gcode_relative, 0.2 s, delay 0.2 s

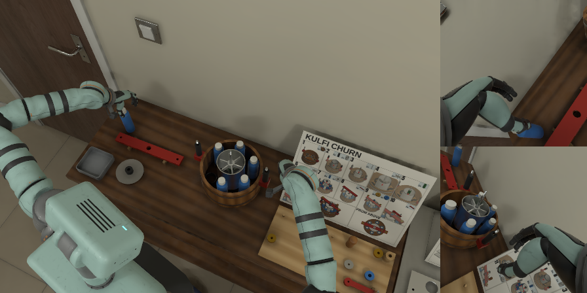R 567 -162 259, 0 1 -100, 76 65 1, 40, tips 12 13 105, 17 65 105, 3 65 105. L 488 444 210, 0 -1 -100, -100 -4 0, 48, tips 13 -9 105, 18 -70 105, 4 -70 105. Base. Camera 64 -360 1352, 38 33 -86, 61 -79 -4

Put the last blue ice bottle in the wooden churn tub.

T1 G91 G1 X6.7 Y-27.1 Z9.7 A0.3 B0.0 C7.0 S39.8
T2 G91 G1 X2.5 Y19.5 Z-11.7 A0.2 B0.3 C8.0 S48.8
